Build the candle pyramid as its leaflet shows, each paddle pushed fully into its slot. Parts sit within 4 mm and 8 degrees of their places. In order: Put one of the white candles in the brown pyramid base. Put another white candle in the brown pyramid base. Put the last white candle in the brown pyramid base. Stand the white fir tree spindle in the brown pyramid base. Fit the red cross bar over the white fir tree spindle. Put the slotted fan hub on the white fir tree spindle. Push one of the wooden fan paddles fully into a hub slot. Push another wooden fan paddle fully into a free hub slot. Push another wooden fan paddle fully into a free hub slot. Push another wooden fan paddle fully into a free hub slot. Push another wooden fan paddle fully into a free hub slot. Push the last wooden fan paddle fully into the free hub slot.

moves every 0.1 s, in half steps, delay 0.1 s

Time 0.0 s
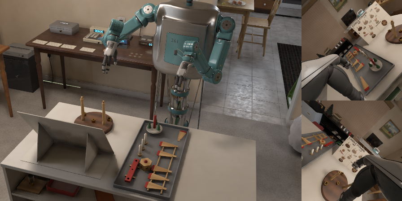C532 R456706662500600500467500406096t515488623i521606624m504606625e447700741 L552724650500600500533500594096t515512623i521394624m504394625e604728696

hold
B501500496
B505500487
B511501474
B516501461
B521500450
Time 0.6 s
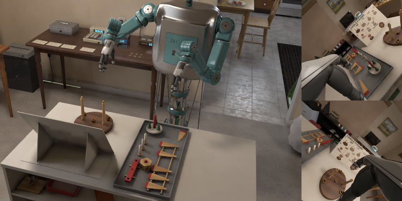C532 R451705665500600500462500408096t515488623i521606624m504606625e446700744 L546724648500600500538500592096t515512623i521394624m504394625e601728692

B525500441
B527500434
B529500428
B530500426
B530500426
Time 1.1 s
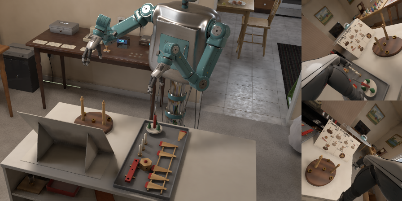C532 R428705682500600500440500420096t515488623i521606624m504606625e442700759 L516724643500600500559500580096t515512623i521394624m504394625e581728673

B529500428
B528500432
B525501438
B521501447
B517500458
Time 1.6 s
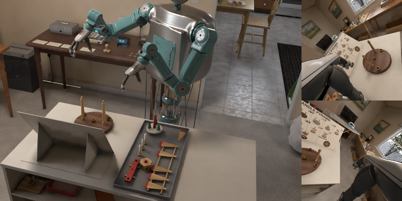C532 R408706706500600500422500438096t515488623i521606624m504606625e442700777 L483724645500600500578500562096t515512623i521394624m504394625e554728658

B512500470
B507500483
hold
hold
B500500500
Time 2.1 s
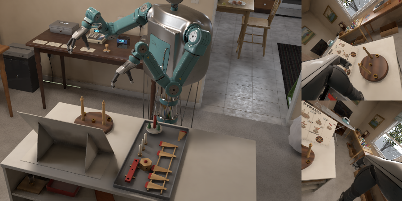C532 R404706714500600500417500444096t515488623i521606624m504606625e443700784 L474724648500600500583500556096t515512623i521394624m504394625e543728654

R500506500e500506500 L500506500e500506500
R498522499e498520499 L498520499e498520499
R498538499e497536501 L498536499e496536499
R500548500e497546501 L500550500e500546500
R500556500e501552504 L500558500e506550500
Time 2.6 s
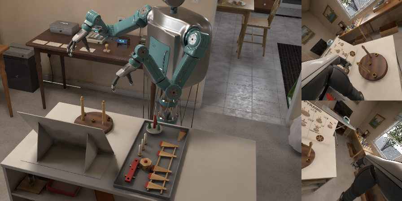C532 R404711714500600500417500444096t515488623i521606624m504606625e443704784 L474729648500600500583500556096t515512623i521394624m504394625e543732654

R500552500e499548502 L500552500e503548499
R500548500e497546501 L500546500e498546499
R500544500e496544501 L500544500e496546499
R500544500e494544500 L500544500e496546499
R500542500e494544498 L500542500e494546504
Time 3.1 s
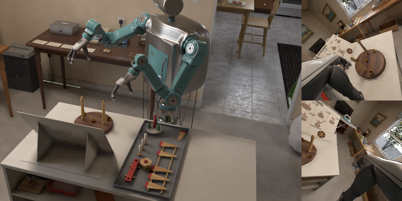C532 R404724714500600500417500444096t515488623i521606624m504606625e443717785 L474743648500600500583500556096t515512623i521394624m504394625e544745654

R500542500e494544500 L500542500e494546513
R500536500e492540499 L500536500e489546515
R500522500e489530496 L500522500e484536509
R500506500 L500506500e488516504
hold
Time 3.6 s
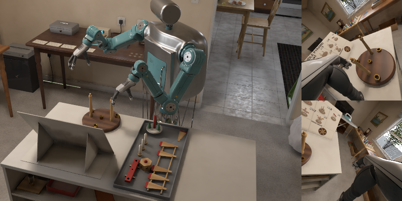C532 R404733714500600500417500444096t515488623i521606624m504606625e441727784 L474751648500600500583500556096t515512623i521394624m504394625e541756656

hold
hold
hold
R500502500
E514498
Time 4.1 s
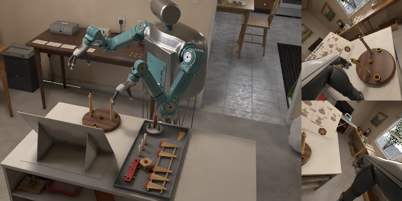C532 R404732714500600500417500444096t515488623i521606624m504606625e441727784 L474751648500600500583500556096t515512623i521394624m504394625e541757656

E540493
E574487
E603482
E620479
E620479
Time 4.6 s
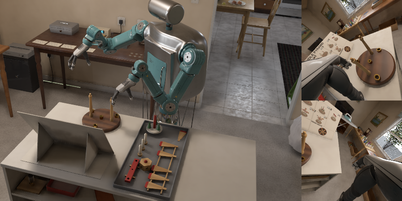C532 R404733714500600500417500444096t515488623i521606624m504606625e441727784 L474751648500600500583500556096t515512623i521394624m504394625e541757656

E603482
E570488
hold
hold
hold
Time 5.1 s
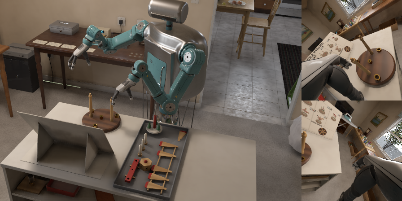C532 R404733714500600500417500444096t515488623i521606624m504606625e441727784 L474751648500600500583500556096t515512623i521394624m504394625e541757656

hold
hold
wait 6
L499494480490486503500t500497501i500503501m500503500
L498482456478472505500t500492501i500508501m500509500e490496489
L496466435472462503500t500488501i500511501m500512500e471490510
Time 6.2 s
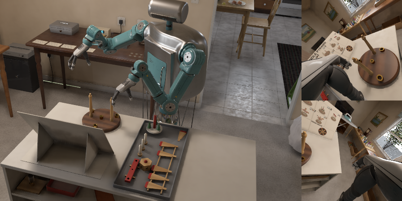C532 R404733714500600500417500444096t515488623i521606624m504606625e441727784 L474750645499600495579504561096t515511624i521396625m504395625e541757656

L492450423470458499500t500488500i500512500m500512500e450480526
L494444427476462497500t500489500i500511500m500512500e442472527
L499462454487476496500t500488500i500511500m500512500e461480516
L500484482t500486500i500511500m500512500e483490506
L501498497t500488500i500511500m500512500
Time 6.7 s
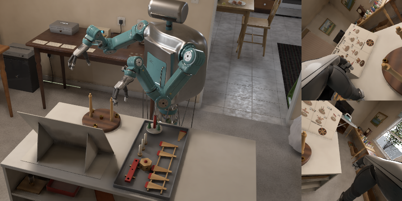C532 R404733714500600500417500444096t515488623i521606624m504606625e441727784 L473739629505597478559516579062t515492624i521415626m504415625e530752659

Lt500489500i500512500m500512500
Lt500491500i500511500m500511500
Lt500492500i500506500m500505500
Lt500497500i500504500m500504500
Lt500501500i500501500m500501500
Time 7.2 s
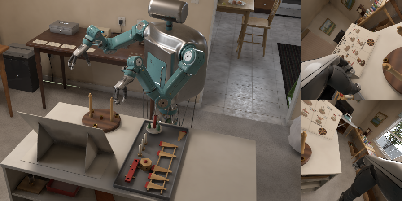C532 R404733714500600500417500444096t515488623i521606624m504606625e441727784 L473739629505597477559516579032t515476625i521430626m504430625e530752660

Lt500496499i500505499m500503499
Lt500498500i500501500m500501500
Lt500495499i500503499m500502499
Lt500500501i500498500m500499500
Lt500501500
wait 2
L497496472503488501500
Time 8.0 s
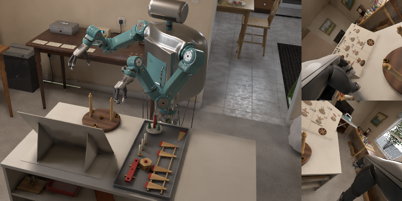C532 R404733714500600500417500444096t515488623i521606624m504606625e441727784 L473739629505597477559516579028t515475624i521432625m504432625e530752660

L495486442505476502500
L491464421505468502500e445462490
L490440415505464502500e427444495
L492422419506466504500e419428495
L496410423505466504500e420418489
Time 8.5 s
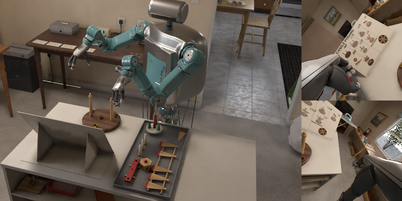C532 R404733714500600500417500444096t515488623i521606624m504606625e441727784 L472732615508598483541513590029t515475624i521432625m504431625e520745657

L505406430505466504500e426412487
L515404436505464504500e435408484
L534410440505460506500e449412484
L554426443505454506500e462424483
L573476454505452506500e487470489
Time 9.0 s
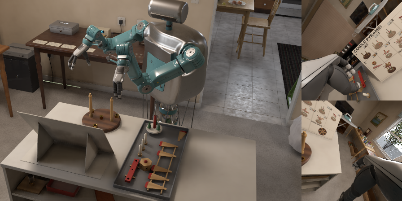C532 R404733714500600500417500444096t515488623i521606624m504606625e441727784 L474709597508599492509508599029t515475624i521432625m504431625e502722653

L583530469504454507500e511520495
L578572480503462505500e531560500
L566592489502472504500e545578504
L553602493502478504500e555584506
L543608496502482504500e564584506
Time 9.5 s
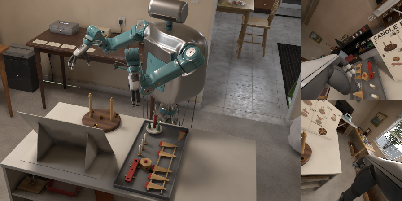C532 R404733714500600500417500444096t515488623i521606624m504606625e441727784 L493717590503600498473503596029t515475624i521432625m504431625e506727652

L537610497501484502500e572582504
L534610496501486502500e580576502
L529610496501488502500e584568502
L527608495501488502500e585558499
L521590496501490502500e572544497
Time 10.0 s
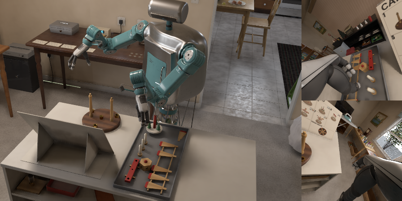C532 R404732714500600500417500444096t515488623i521606624m504606625e441727784 L503746589501600499460501592029t515475624i521432625m504431625e525748653

L514564497501494502500e555530494
L506534499e534516492
L503514501e518508491
Le508502494
hold
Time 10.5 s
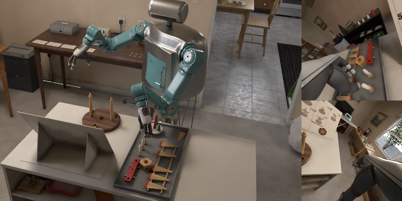C532 R404733714500600500417500444096t515488623i521606624m504606625e441727784 L506760588500600499456501590029t515475624i521432625m504431625e537755652

hold
hold
hold
hold
hold
L488474499500498500500e472486499
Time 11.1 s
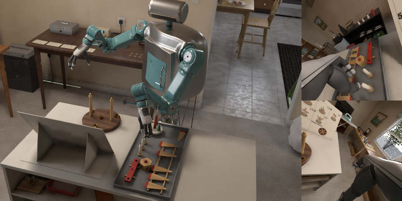C532 R404733714500600500417500444096t515488623i521606624m504606625e441727784 L506760588500600500456501590029t515475624i521432625m504431625e538755651

L475448499e441470503
L465428498501496502500e420454505
L460418496500496500500e412442505
L452414491500494500500e413432497
L445414485500492500500e420424489
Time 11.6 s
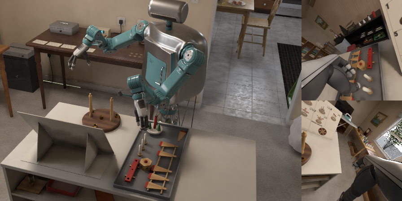C532 R404733714500600500417500444096t515488623i521606624m504606625e441727784 L500747588500600500453500588029t515475624i521432625m504431625e523746652

L437414478500490500500e425414480
L432414472500488500500e431404475
L429414471498488501500e441398472
L431414470498488501500e451394471
L442428476498490501500e466406473
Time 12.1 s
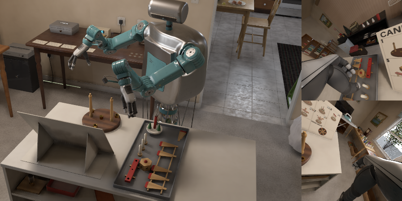C532 R404733714500600500417500444096t515488623i521606624m504606625e441727784 L483724582500600501445499584029t515475624i521432625m504431625e504723646

L457448482498492501500e480428479
L477474490e490462489
hold
L500500500
hold
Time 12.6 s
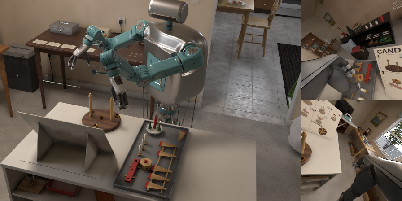C532 R404733714500600500417500444096t515488623i521606624m504606625e441727784 L474713578500600500440500580029t515475624i521432625m504431625e499707642

hold
L500498500
L499492494497500504500
L501480484492498506500e504498487
L502466477486498512500e508500476
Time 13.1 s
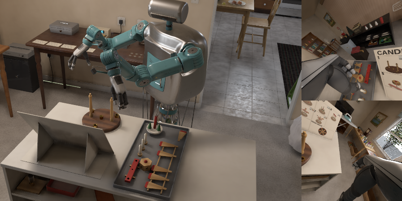C532 R404733714500600500417500444096t515488623i521606624m504606625e441727784 L474712577498600498440500580029t515475624i521432625m504431625e499707642

L501450468479500515500e511500469
L501434463472502519500e513498464
L500420462466502522500e517496455
L498408465463506524500e523496448
L494400471458510524500e529496442
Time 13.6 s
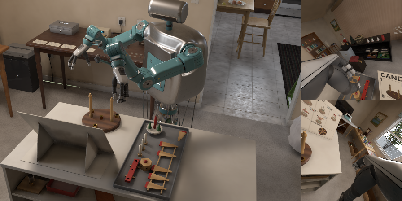C532 R404733714500600500417500444096t515488623i521606624m504606625e441727784 L473695567482595475440510579029t515475624i521432625m504431625e502706633

L489398483455514521500e535496437
L482404496454520519500e541496436
L472420507455526514500e548496435
L464446517459530508500e556496433
L455484521466534499500e564498431
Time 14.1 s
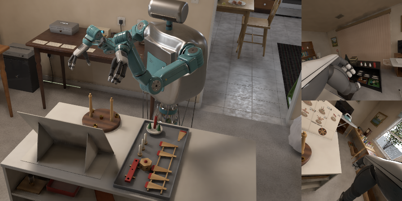C532 R404732714500600500417500444096t515488623i521606624m504606625e441727784 L468670564462574445451534580029t515475624i521432625m504431625e512705617

L451528523478536493500e573498431
L457570522490536485500e580500437
L473608518502532477500e583498442
L494638514512526471500e588496448
L518662509522520468500e589494454
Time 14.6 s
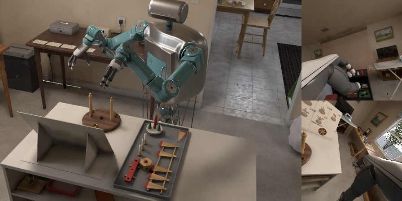C532 R404733714500600500417500444096t515488623i521606624m504606625e441727784 L458685570455573448481548585029t515475624i521431625m504431625e530704601

L543676505529512465500e590492461
L569680503534504465500e586492467
L591670503536498466500e582492476
L607658506539490466500e576492481
L612640508538484469500e568490488
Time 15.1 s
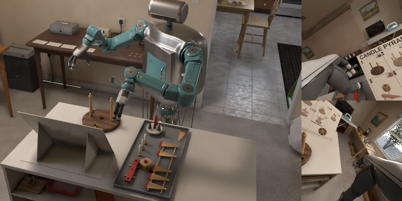C532 R404732714500600500417500444096t515488623i521606624m504606625e441727784 L474731572477594473497527596029t515475624i521431625m504431625e553703592

L608620510535478475500e561492491
L597594509530478480500e549494495
L579570509523480484500e537496497
L557546507517486489500e524496499
L534526505510490493500e513498500
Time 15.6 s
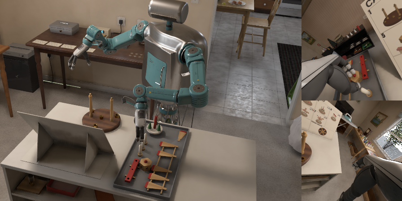C532 R404733714500600500417500444096t515488623i521606624m504606625e441727784 L500757576498600497482502598029t515475624i521431625m504431625e568701590

hold
hold
hold
hold
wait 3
L495520503
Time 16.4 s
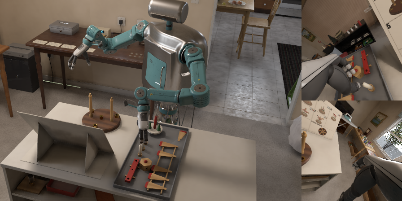C532 R404733714500600500417500444096t515488623i521606624m504606625e441727784 L503759576500600500480500598029t515475624i521431625m504431625e569701590

L492540506
L493550508
L494546505
L497542504
L498536501
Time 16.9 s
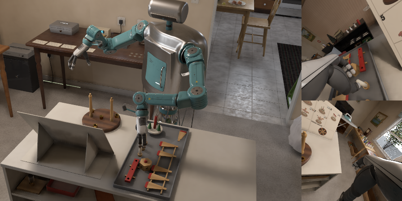C532 R404733714500600500417500444096t515488623i521606624m504606625e441727784 L501768577500600500480500598029t515475624i521431625m504431625e567705590

L500522500
hold
hold
hold
Lt500495500i500504500m500504500
hold
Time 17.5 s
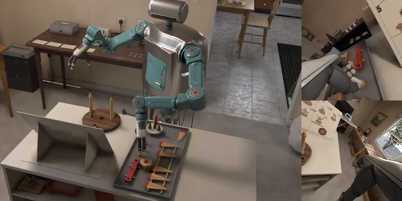C532 R404733714500600500417500444096t515488623i521606624m504606625e441727784 L501773578500600500480500598029t515475624i521431625m504431625e566707591

Li500504500m500504500
Lt500496500i500504500m500504500
Li500504500m500504500
Lt500497500i500504500m500504500
Lt500496500i500504500m500504500
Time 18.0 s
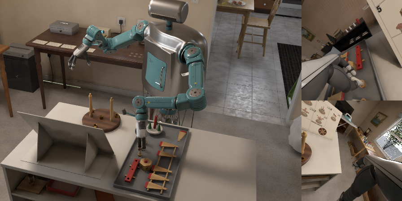C532 R404733714500600500417500444096t515488623i521606624m504606625e441727784 L501773578500600500480500598016t515469624i521438625m504438625e566707591

Li500504500m500504500
Lt500496500i500505500m500504500
Lt500496500i500505500m500505500
Lt499501500i500505500m500499500
L500500500500502500500t500497499i500501499m500500499
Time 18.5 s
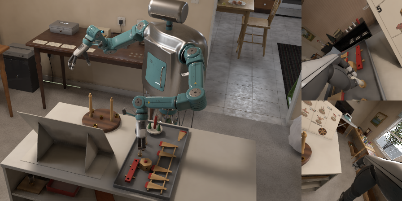C532 R404733714500600500417500444096t515488623i521606624m504606625e441727784 L501773578500600500480500598008t516465625i521443626m504443625e566707591

L500498500t500492497i500503498m500501499
L500492500t501488497i500503498m500503499
L500482500t501492498
L500470500t501494498
L500464500
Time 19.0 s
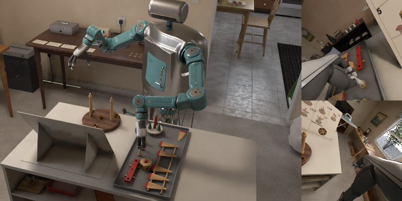C532 R404733714500600500417500444096t515488623i521606624m504606625e441727784 L501771578500600500480500598006t515463624i522444625m504442625e567706591

L498462501e502480495
L500470500
L500482500
L500492500
Lt501493498
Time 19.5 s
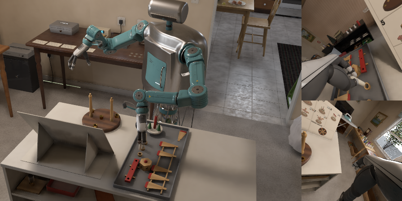C532 R404733714500600500417500444096t515488623i521606624m504606625e441727784 L501763578500600500481500598006t515464624i522444625m504442625e567703590

hold
Lm500504498
Li499504498
hold
Lt501492498
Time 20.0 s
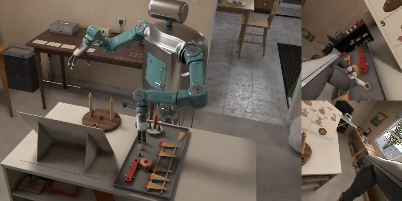C532 R404733714500600500417500444096t515488623i521606624m504606625e441727784 L501763578500600500480500598005t515464624i521444625m504443625e567703590

hold
L500502500
Li500505499
hold
hold
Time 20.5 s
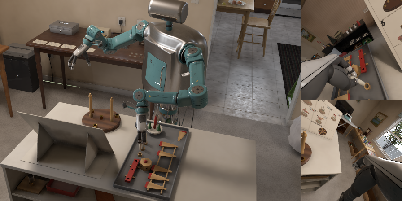C532 R404733714500600500417500444096t515488623i521606624m504606625e441727784 L501763578500600500480500598005t516464624i521444625m504443625e567703590

L480500517501506502500t501491497i499505498
L455500534501512502500
L431500554501518502500
L416498564502522504500
L410498569504524503500e423510517
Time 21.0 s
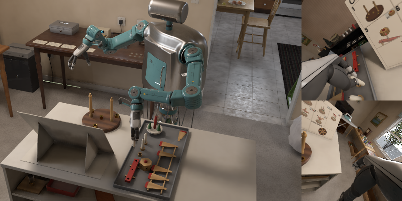C532 R404733714500600500417500444096t515488623i521606624m504606625e441727784 L491763586499600501490499599005t516463624i521444625m504443625e560705591

L410500571503524501500e417504522
L411500573500522500500e414506529
L411498573497522499500e415508535
L411496573497522499500e414506542
L413496572496520497500e415502548
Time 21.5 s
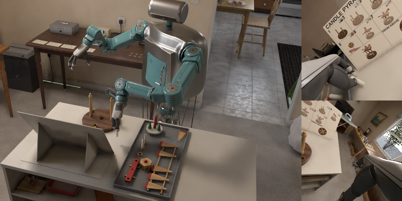C532 R404733714500600500417500444096t515488623i521606624m504606625e441727784 L467763604499600501511499599005t516463624i521444625m504443625e539707597

L414496573496518497500e417500556
L414496573495518498500e417498563
L416496572495518498500e424494566
L424496566495516498500
L438496554495512498500
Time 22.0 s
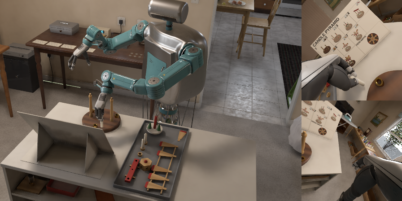C532 R404733714500600500417500444096t515488623i521606624m504606625e441727784 L445762623503600497527502596005t516463624i521444625m504443625e517707612

L454498542495508498500
L474500524
hold
L498500501501502502500
hold
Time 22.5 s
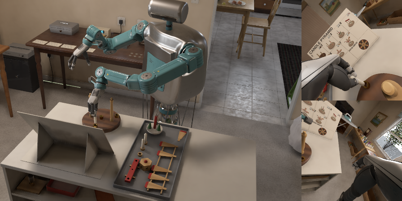C532 R404733714500600500417500444096t515488623i521606624m504606625e441727784 L436762630504600494531504595005t516463624i521444625m504443625e507706623

hold
hold
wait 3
L501512497499498503500
L503524496497498504500
L501528497
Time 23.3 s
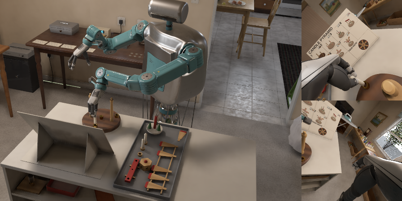C532 R404733714500600500417500444096t515488623i521606624m504606625e441727784 L436763630502600494531505595005t516463624i521444625m504443625e508707623

L500526500499500503500
L500522500
L502520499
L500512500
hold
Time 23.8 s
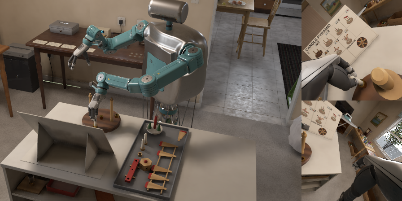C532 R404733714500600500417500444096t515488623i521606624m504606625e441727784 L437769629501600493531506595005t516463624i521444625m504443625e509710624

Lt500492497m501505498
L500502500
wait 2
Lt500493498i500504499m500503499
Lt500498500i500501500m500501500
Lt500501500i500499500m500499500
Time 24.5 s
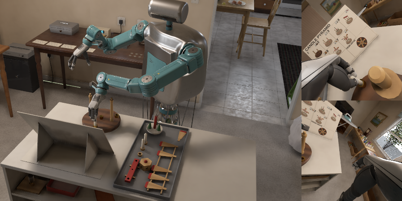C532 R404733714500600500417500444096t515488623i521606624m504606625e441727784 L437769630501600493531506595005t516464624i521444625m504443625e509710624

Lt500501500i500499500m500499500
Lt500502500i500498500m500498500
Lt500502500i500497500m500497500
Lt500506500i500493500m500494500
Lt500508500i500490500m500492500
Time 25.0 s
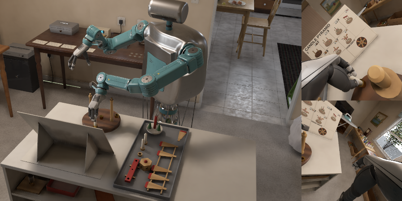C532 R404733714500600500417500444096t515488623i521606624m504606625e441727784 L437769630501600493531506595011t515467624i521441625m504440625e509711624

Lm500493500
hold
hold
hold
L500496500
L500474500
